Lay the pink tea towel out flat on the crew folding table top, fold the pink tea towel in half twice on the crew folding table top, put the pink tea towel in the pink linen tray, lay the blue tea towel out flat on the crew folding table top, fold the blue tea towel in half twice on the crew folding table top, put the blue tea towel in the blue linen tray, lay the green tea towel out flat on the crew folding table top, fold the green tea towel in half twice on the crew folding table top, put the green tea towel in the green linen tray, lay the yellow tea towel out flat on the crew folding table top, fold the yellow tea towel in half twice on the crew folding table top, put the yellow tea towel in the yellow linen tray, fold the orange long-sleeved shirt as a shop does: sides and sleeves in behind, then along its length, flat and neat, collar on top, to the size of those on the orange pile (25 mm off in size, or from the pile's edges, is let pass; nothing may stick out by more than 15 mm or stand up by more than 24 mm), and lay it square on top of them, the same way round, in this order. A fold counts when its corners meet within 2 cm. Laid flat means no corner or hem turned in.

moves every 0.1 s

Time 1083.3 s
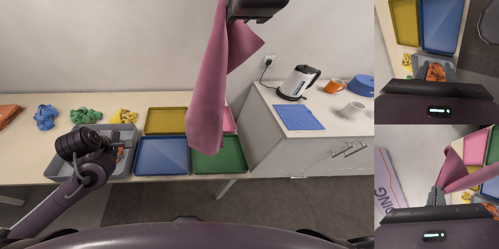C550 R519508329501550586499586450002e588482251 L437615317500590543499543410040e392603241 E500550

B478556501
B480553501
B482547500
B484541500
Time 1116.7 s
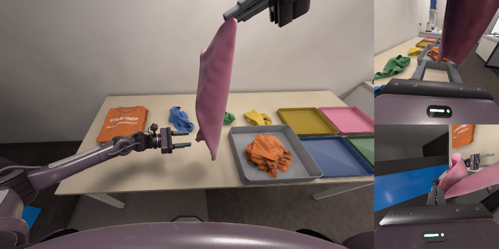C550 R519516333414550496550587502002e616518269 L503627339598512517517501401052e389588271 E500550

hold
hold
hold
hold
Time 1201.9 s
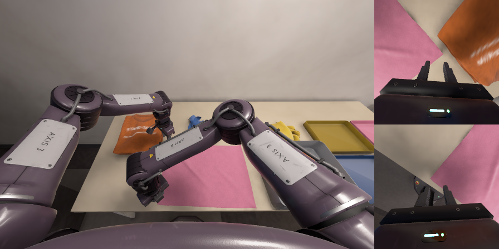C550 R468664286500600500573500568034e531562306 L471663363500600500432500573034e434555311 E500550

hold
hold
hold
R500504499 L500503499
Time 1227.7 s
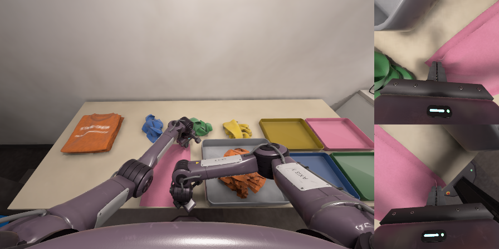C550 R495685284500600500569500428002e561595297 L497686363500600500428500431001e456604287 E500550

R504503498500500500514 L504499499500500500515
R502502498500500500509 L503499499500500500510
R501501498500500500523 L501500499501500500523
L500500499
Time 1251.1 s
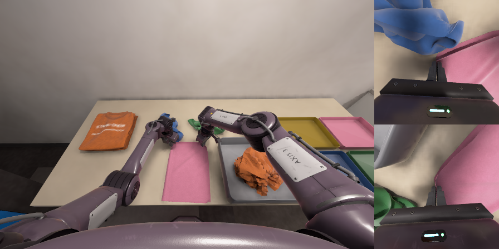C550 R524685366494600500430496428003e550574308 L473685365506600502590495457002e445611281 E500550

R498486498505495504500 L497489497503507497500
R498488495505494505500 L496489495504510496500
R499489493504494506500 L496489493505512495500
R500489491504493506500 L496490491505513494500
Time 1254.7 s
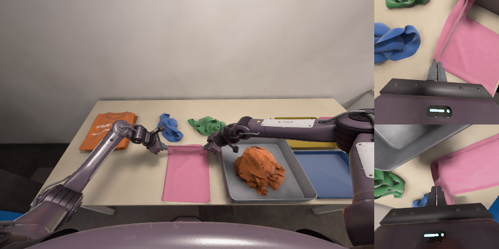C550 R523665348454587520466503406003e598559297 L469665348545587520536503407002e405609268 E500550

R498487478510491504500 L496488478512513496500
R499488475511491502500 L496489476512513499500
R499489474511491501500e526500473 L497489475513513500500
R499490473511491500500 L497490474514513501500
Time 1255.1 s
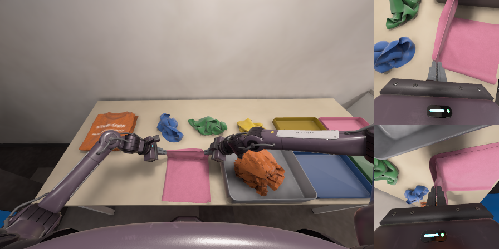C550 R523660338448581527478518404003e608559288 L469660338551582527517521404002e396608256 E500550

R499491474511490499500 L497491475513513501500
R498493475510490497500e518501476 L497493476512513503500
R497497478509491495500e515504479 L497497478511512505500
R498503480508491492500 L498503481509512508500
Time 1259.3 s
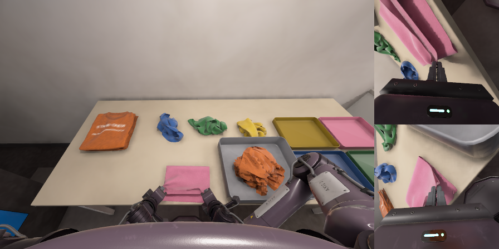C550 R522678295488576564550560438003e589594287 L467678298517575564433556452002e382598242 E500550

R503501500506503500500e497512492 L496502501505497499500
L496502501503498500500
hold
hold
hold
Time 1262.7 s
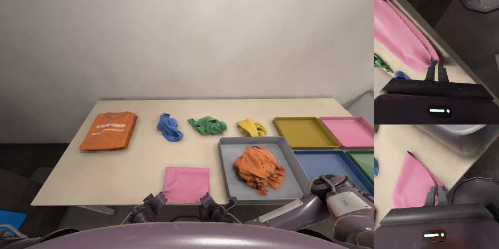C550 R523683289493585553560546435008e598598273 L466683291512584553423542451007e383598242 E500550

hold
R498500499500500500508 L498501500500500500509
hold
R499501498 L498501499
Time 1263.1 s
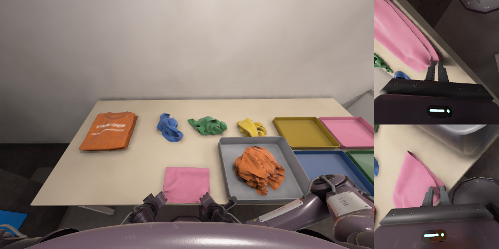C550 R523683289492585553560546435016e599598273 L466683291512584553423542451007e383598242 E500550

hold
hold
hold
R499500499500500499504 L498501500500500500503
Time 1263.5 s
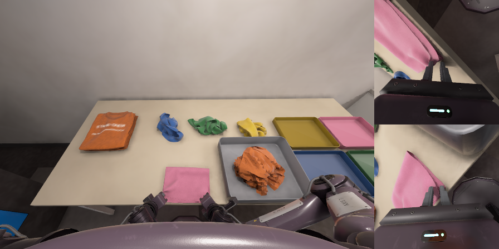C550 R523683289492585553560546435016e598598273 L466683291512584553423542451016e383598242 E500550

R500500497 L497501498
R502500495e509496491 L496501497
R504501494e512497487 L495501495
R505501492e512496488 L493501493
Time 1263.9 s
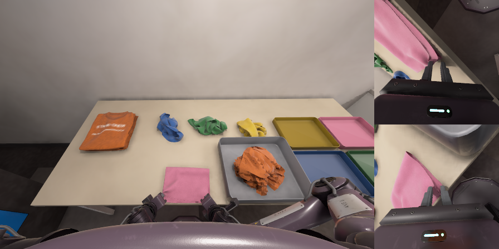C550 R524683288493585553560545435020e599599271 L465683290512584553423542451019e382597241 E500550

R505500492e511496489 L493502493
R505500491e512495488 L493501494
R504498492498500500500e516491488 L494499495498500500500
R503494494495499499500e522485487 L495495496495500500500
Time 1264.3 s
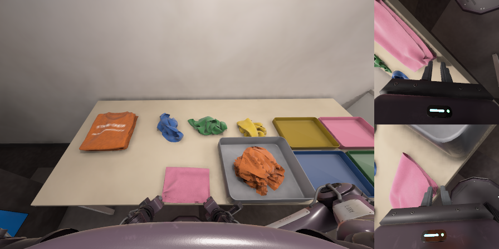C550 R527683285493585551560545434020e602599268 L463683287512585552423541451019e380595241 E500550

R500488497492499499500 L497490499492499501500
R497484499490498499500 L498487501490499501500
R497485499491498499500e527482469 L499488501490499501500
R498488498492499499500e520490464 L498491500492500501500
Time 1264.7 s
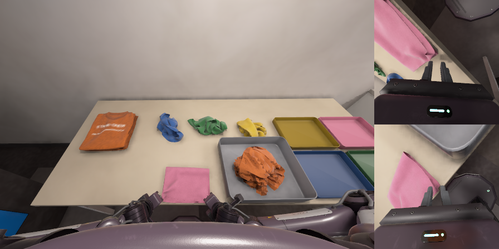C550 R527677284493591540563535430020e610593260 L462678287510591540423533445019e377590241 E500550

R498490498493498499500e514495465 L499492499493500500500
R497490498494498499500 L500492499493499500500
R499491498494498499500 L498492499494499501500
R496491499494498499500 L499493499494500500500
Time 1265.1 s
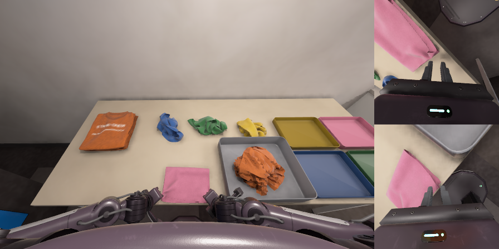C550 R526672284493595531564527429020e611597246 L462673287509595531424527441019e377590240 E500550

R499492499495498498500 L498495498494500500500
R497491502496498498500 L498496497494500501500
R495490503496498499500e446536446 L498497496494500501500
R502493501495500498500e428533439 L498497496494499500500e529533499
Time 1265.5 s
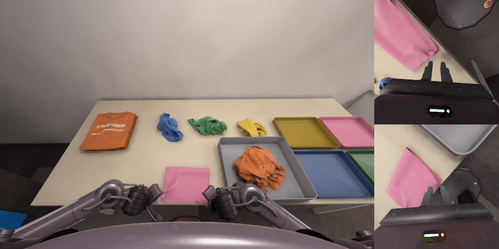C550 R525667285493597524567522429020e594612226 L462670287508597523424521439019e382598236 E500550

R502492504496500498500e418522444 L503496498495500499500e520520523
R499492504497499498500e411511455 L504496499495501499500e509505547
R502496498495499498500e409500463 L494498498494500502500e503494555
R504501492494500498500e434494475 L487501498495498503500e504494540
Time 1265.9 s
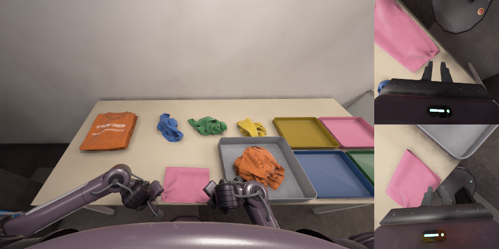C550 R526664286495598518567517428020e556618206 L464667287509598517424518438019e384598251 E500550

Re471494489 Le506501520
L497503496
hold
hold
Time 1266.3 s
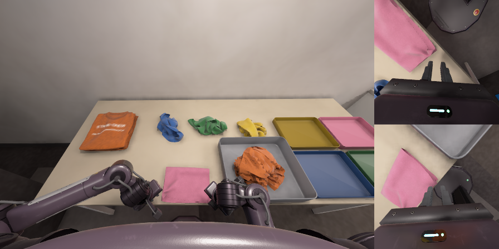C550 R528664284496599514567513427020e550617204 L462666287507599514424514436019e383596254 E500550

hold
hold
R496502499 L497504499
hold
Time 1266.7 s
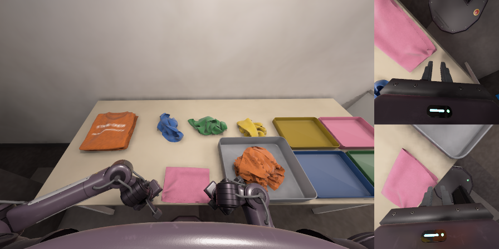C550 R527664284496599514567513427020e550617204 L462667287507599514424514436019e383596254 E500550

hold
R495506501499499499497 L502506501499496500497e514511515
R491511503498497499492e499503505 L506510505498492501492e520513525
R487515505496496499500e502504508 L510514509496489501500e527515533
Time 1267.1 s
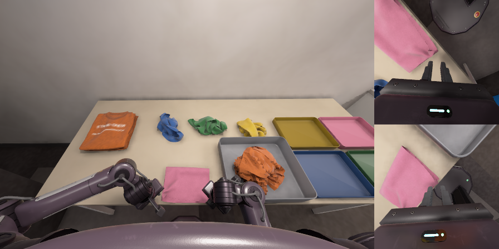C550 R526666285497599512569511428020e550618207 L464668288505599513428513432019e386598258 E500550

R486518506495496499488e503505511 L513516511495486501488e530511539
R485519506495496498500e503505513 L514516511494484501500e531506542
R484519506496496498491e502505514 L514515512494484501495e531504539
R484519506496496499500e502505514 L514516512495485501500e530504533
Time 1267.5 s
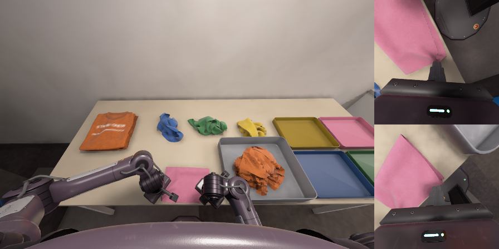C550 R520673288499600504574503432000e552621214 L470674294501600505445505416000e395599272 E500550

R486519506496496499500e504504512 L512516510495487501500e528503527
R492518502497497500500e509502509 L507516506497491501500e520500521
R497516499499499500500 L502515501499496500500e512497514
R499514497 L498514497e507499507
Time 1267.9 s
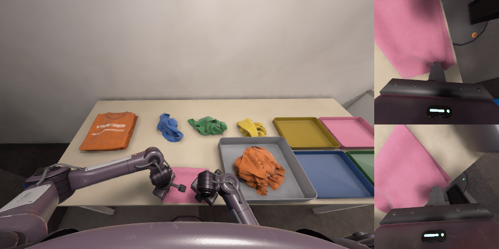C550 R517681289500600500576500435000e557623220 L474681297500600500457500410000e401599279 E500550

R501513497 L496513496
R503508496 L496510494
R504505495 L495506493
R505504494 L495503492
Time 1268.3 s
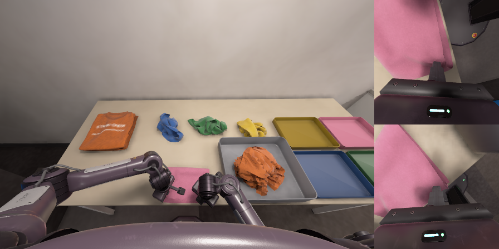C550 R518684288500600500576500435000e563623221 L473684295500600500457500410000e400599278 E500550

R505503494 L495502491
R505503495 L495503492
R505503495 L495503492
R504503495 L496503493
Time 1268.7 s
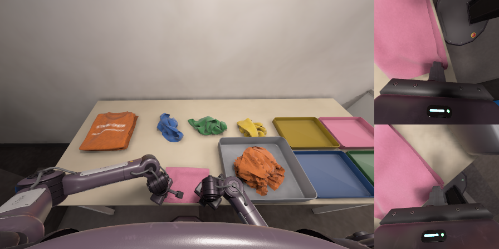C550 R521685286500600500576500435000e566622220 L471685292500600501457500410000e397599276 E500550

R503503496 L497503494
R503504496 L497503495
R502504497 L497503496
R501503497 L497503497
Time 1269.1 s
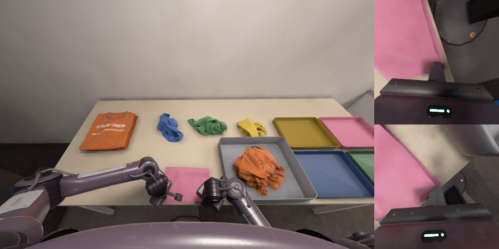C550 R523686285500600500576500435000e569621220 L470685290500600501457500410000e397598275 E500550

R501502498 L498503497
hold
hold
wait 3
R500502499
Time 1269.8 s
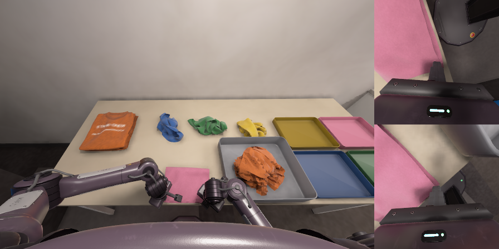C550 R524686285500600500576500435000e570621219 L470686289500600501457500410000e396599274 E500550

hold
hold
hold
R499498499 L498498499
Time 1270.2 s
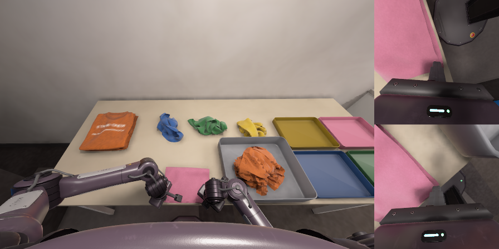C550 R524686284500600500576500435000e570621219 L470686289500600500457500410000e396599274 E500550

R499494499 L497494498
R500489498 L496489498
R501484498 L494483498e504494512
R502480498 L493480498e503488518
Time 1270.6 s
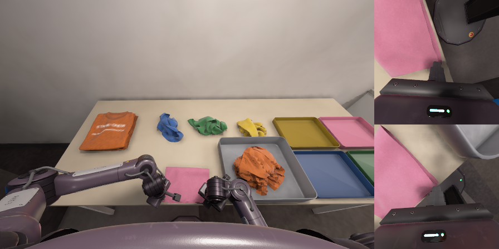C550 R525680284500600500576500435000e561621214 L469679289500600501457501410000e395596276 E500550

R503479497e465492476 L493479498e504486520
R503480497 L494480499e505485519
R502481498 L494482499e505486519
R501486498 L496488498e506489516
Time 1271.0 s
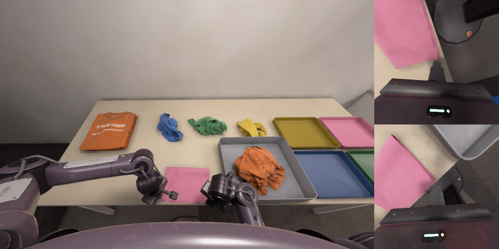C550 R526670284500600500576500435000e547618206 L467670288500600501457501410000e392588281 E500550

R500492498 L496493498e508494513
R499497499 Le509498511
hold
R498501499
hold
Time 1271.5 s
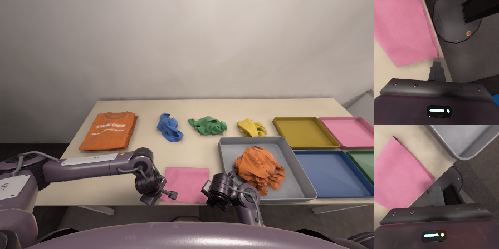C550 R527669283500600500576500435000e544617205 L466668288500600501457500410000e392586283 E500550

R498501499500500500514 L499501499500500500514
R497503500501500501507 L499503499500502499507
R496505500502501501519 L499505500501505499519e506498508
R494507502503502502500 L499508500503509498500e505493509
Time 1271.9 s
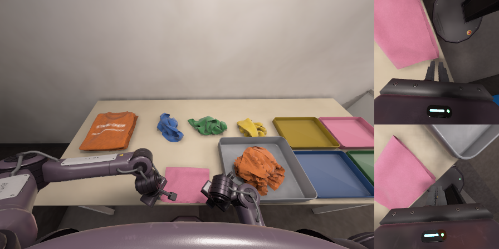C550 R527669283499600501576501435005e547617205 L467669288501600501454501411009e392585283 E500550

R492510503504503504531 L501511500505513497527e502492507
R491511504504504505500e530502504 L501513500505515496500e499496502
R491512503504504505539e536502507 L501513501505515496524e498500498
R491515503504503504500e545500512 L499516500505513496500e499503497
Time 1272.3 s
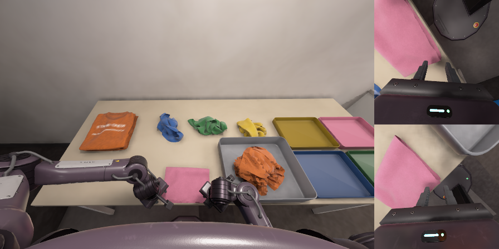C550 R523674285493599508571511431043e562619209 L468675289507599508435511425045e389582282 E500550

R493517502503502503500e550496517 L500518499503510497500e501505498
R496520500502502503500e546492519 L499521499502506498500e506508501
R498521499e538491517 L499522500e508509503
R499520499e527491512 L499519499
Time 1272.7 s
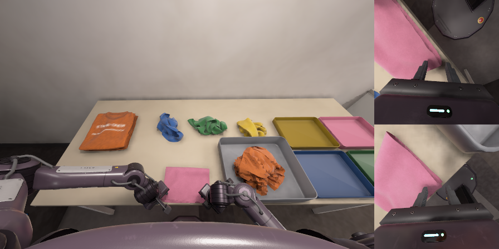C550 R522682286490599510570514430045e582617219 L468683289510599510430514430045e388584279 E500550

R498517498500500500500e519492508 L498516498
R499513498 L498513499
R499510499 L499510499
R499507499 L499507498
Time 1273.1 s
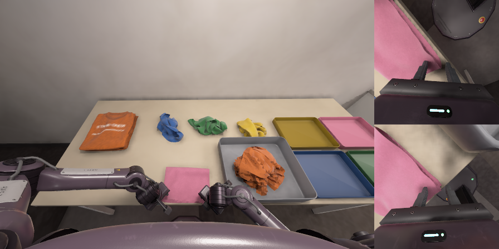C550 R522687286490599510570514429045e587615223 L468687289510599510430514430045e389586279 E500550

R498505499 L499507498
hold
L499507498
hold
hold
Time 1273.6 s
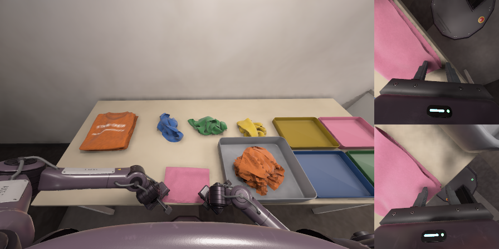C550 R522687286491599510570513430045e587615224 L468687289509599510430513430044e389586280 E500550

R498505499500500501494 L499507498501500499495
hold
hold
R499505499500500501504 L499507498500500499505
R498505500500500501504 L501507500501499498504
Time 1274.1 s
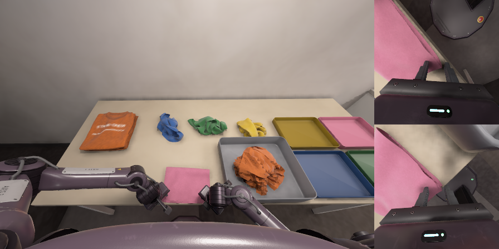C550 R523687286491599510570513429040e587615224 L467687289508599509429512430035e389586280 E500550

R497505500
R496505501500500501490 L503506502501499498490
R496505502 L504506503501499498493
R495505502 L505506504502500498497
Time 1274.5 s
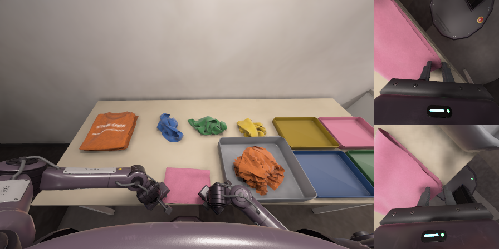C550 R522687286491599509570513429032e586616224 L468687289508599509429512430026e389586281 E500550

R495505504501500501490 L503505503
R496505503501499501490 L504505503501499498490
R497505502500499500494 L504505504
R498505502499500500490 L502505502500499500494
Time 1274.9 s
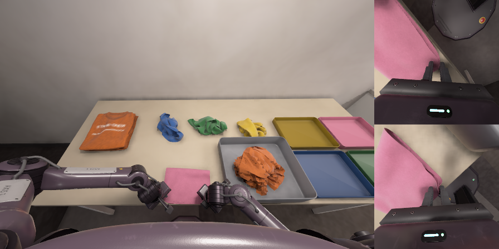C550 R520687288490599510570514430012e586616225 L469687290510599510430514430012e390586280 E500550

R498506501
R499506500500500499495 L499506501500500500496
R499506500 L500506502
R499506500 L499506501
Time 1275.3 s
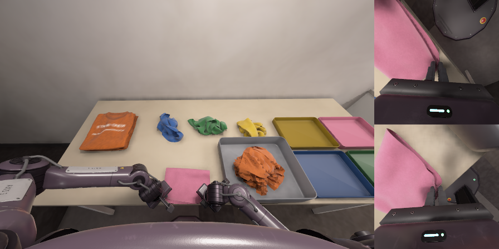C550 R520687288490599511570515430008e586616225 L470687291510599510430514430007e391587281 E500550

R498506501499500500500 L499506501
R498506501 L499506502
R498506501 L500506502
R498506501 L500506502
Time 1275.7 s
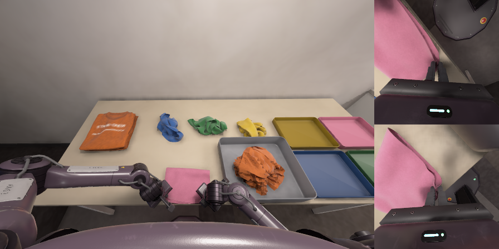C550 R520687289490599511570515430007e585617226 L471687292510599510430514430007e391587282 E500550

R498506501
hold
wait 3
R499505500 L498505501
R499503501499501500500 L498504501500499499500
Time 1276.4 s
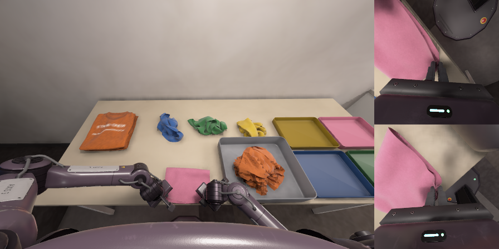C550 R519687289490599510570515430007e584617226 L471687292510599510430514430007e391587282 E500550

R499500502498501501500 L498500502499498498500
R499496502498502502500 L497496503499498498500
R499492502499503503500 L497493504499498497495
R499490503499503503500 L498490503498497497500
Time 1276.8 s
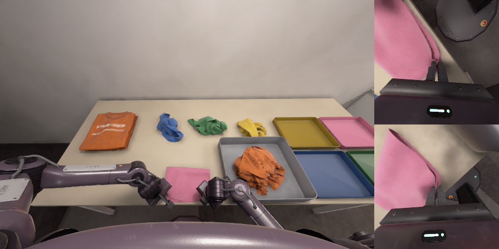C550 R519684290487599509567515427005e578619221 L471685293513599509432515428006e389585280 E500550

R500490505499504504500 L498489505499495496500
R500490507499505505500 L498488507500494495500
R499487510500507506500 L498487510500493493500
R498486512501509507500 L498486511501492492500
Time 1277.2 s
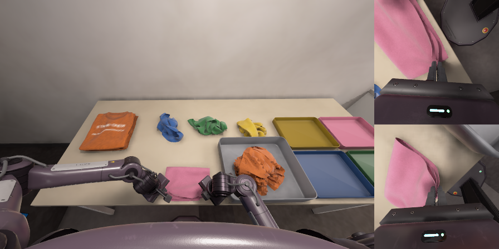C550 R520679294479597509560520422005e566621217 L470679296520598509440519422002e385582277 E500550

R499486515502510507500 L499485512502491492500
R500486515502509507500e466503502 L499485512502490492500
R500487515502509507500e472504506 L499487511501491492500
R500488513502508506500e515503515 L498489510501492493500
